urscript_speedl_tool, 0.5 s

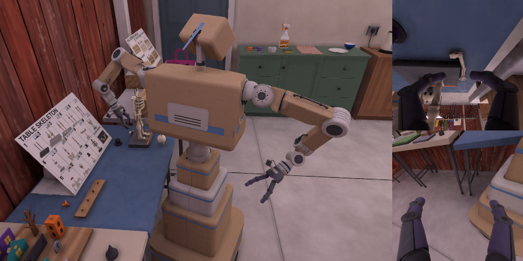R 257 837 834, -78 51 -36, -26 26 93, 126, tips 0 -74 146, 0 74 147. L -419 826 1396, 44 90 3, -8 0 100, 42, tips 0 30 130, 0 -29 131. Base. Camera 881, 0 53 85, 100 1 0

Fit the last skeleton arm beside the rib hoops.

speedl(in_tool([0.000, 0.000, 0.000, 0.00, 0.00, 0.00]), a=5) # right
rq_move(0) # right
set_thumb([0.000, 0.000, 0.000]) # right
set_index([0.000, 0.000, 0.000]) # right
speedl(in_tool([0.010, -0.001, 0.020, 0.01, -0.01, 0.00]), a=5) # left
rq_move(170) # left
set_thumb([0.000, 0.000, 0.000]) # left
set_index([0.000, 0.000, 0.000]) # left
set_base([0.000, 0.000, 0.000])
